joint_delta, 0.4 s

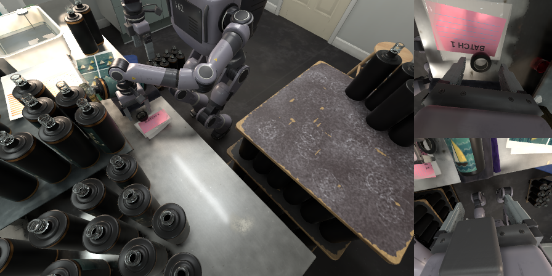R joints 118 0 -97 77 -62 89 -104, 401 47 189, 0 0 -100, 0 -100 0, 94. L joints 78 22 -69 66 68 -104 -57, 556 195 38, 0 11 -99, 99 -12 -1, 75. Torso joints 225. Camera 692 775 705, -35 -39 -85, -76 65 2

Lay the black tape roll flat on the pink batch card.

L485501497501492515499500
